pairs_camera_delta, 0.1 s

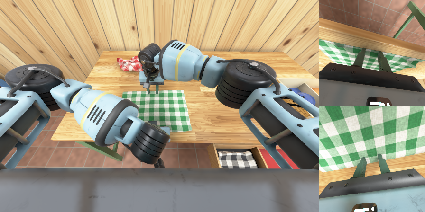R -36 -80 582, 0 54 84, -100 3 -2, 34. L -23 106 450, -2 11 99, -100 2 -2, 36. Base. Head 0 55. Camera 1246, 0 -57 -82

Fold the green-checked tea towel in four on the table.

R: position x=+0 y=+2 z=+3 rotation rx=+0.0 ry=+0.0 rz=+0.0 | L: position x=+0 y=+0 z=+3
